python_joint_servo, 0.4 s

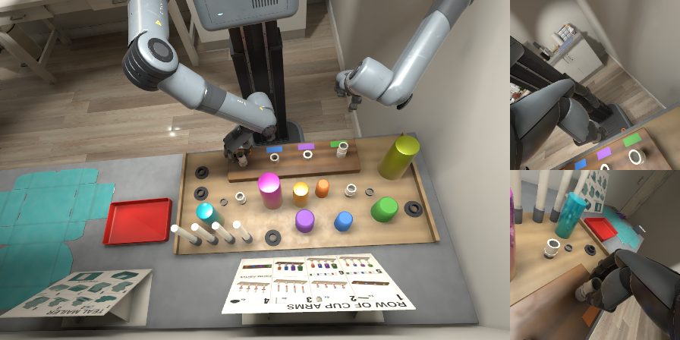R joints 87 19 -124 94 -106 77 -6, 368 -105 104, 1 -1 -100, 29 -96 1, 21, tips 16 27 123, 25 65 125, 6 64 125, -13 40 60. L joints 49 81 -70 112 -76 95 39, 325 260 270, 2 -1 -100, 100 0 2, 42, tips 17 -17 123, 26 -76 124, 6 -77 125, -13 -40 67. Torso joints 822. Base. Camera 848 23 948, -44 -9 -89, 9 99 -14
right.servo_j([1.514, 0.326, -2.161, 1.648, -1.843, 1.341, -0.102])
right.gripper.move(0.021)
right.move_thumb(0.016, 0.027, 0.123)
right.move_index(0.025, 0.065, 0.125)
right.move_middle(0.006, 0.064, 0.125)
right.move_ring(-0.013, 0.040, 0.060)
left.servo_j([0.854, 1.419, -1.227, 1.947, -1.322, 1.656, 0.681])
left.gripper.move(0.042)
left.move_thumb(0.017, -0.017, 0.123)
left.move_index(0.026, -0.076, 0.124)
left.move_middle(0.006, -0.077, 0.125)
left.move_ring(-0.013, -0.040, 0.067)
torso.move(0.822)
base.move(0.000, 0.000, 0.000)

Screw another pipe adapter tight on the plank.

right.servo_j([1.344, 0.442, -2.002, 1.406, -1.469, 1.422, 0.215])
right.gripper.move(0.006)
right.move_thumb(0.019, 0.047, 0.117)
right.move_index(0.024, 0.054, 0.122)
right.move_middle(0.006, 0.053, 0.121)
right.move_ring(-0.013, 0.041, 0.057)
left.servo_j([0.852, 1.422, -1.227, 1.950, -1.322, 1.654, 0.681])
left.gripper.move(0.043)
left.move_thumb(0.018, -0.017, 0.123)
left.move_middle(0.006, -0.077, 0.124)
left.move_ring(-0.013, -0.040, 0.066)
